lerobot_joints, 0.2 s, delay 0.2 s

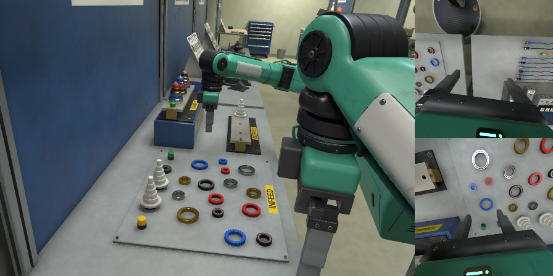R joints 86 48 -75 103 90 -103 46, 578 -252 159, -1 -1 -100, -16 99 -1, 60. L joints 116 86 -77 133 -60 116 -125, 320 388 293, 0 -1 -100, 0 100 -1, 110. Torso joints 603. Camera 380 703 537, 19 -90 -40, -97 -24 7
{"right_j1.pos": 86.1, "right_j2.pos": 48.1, "right_j3.pos": -75.3, "right_j4.pos": 103.1, "right_j5.pos": 90.3, "right_j6.pos": -102.7, "right_j7.pos": 45.7, "right_grip.pos": 54, "left_j1.pos": 115.9, "left_j2.pos": 85.6, "left_j3.pos": -76.7, "left_j4.pos": 133.1, "left_j5.pos": -59.5, "left_j6.pos": 115.6, "left_j7.pos": -125.0, "left_grip.pos": 100, "t1.pos": 603.5}

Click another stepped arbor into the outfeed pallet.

{"right_j1.pos": 86.6, "right_j2.pos": 33.4, "right_j3.pos": -76.1, "right_j4.pos": 91.0, "right_j5.pos": 87.4, "right_j6.pos": -102.3, "right_j7.pos": 47.9, "right_grip.pos": 54, "left_j1.pos": 115.9, "left_j2.pos": 85.7, "left_j3.pos": -76.7, "left_j4.pos": 133.2, "left_j5.pos": -59.5, "left_j6.pos": 115.6, "left_j7.pos": -125.0, "left_grip.pos": 100, "t1.pos": 603.6}
